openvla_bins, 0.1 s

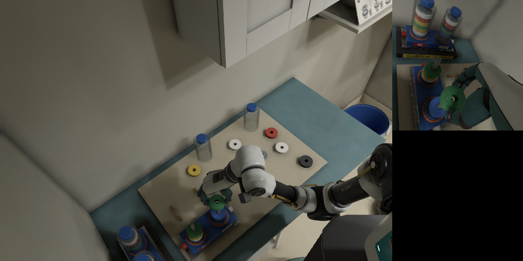R 65 228 979, 11 67 73, -99 3 12, 43, tips 15 16 124, 24 73 125, 7 74 126, -10 42 56, -22 41 51. Base. Camera 1965, -12 -59 -80

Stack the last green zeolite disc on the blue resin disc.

129 132 133 128 128 128 74 128 128 128 128 128 128 128 128 128 128 128 128 128 128 128 128 128 128
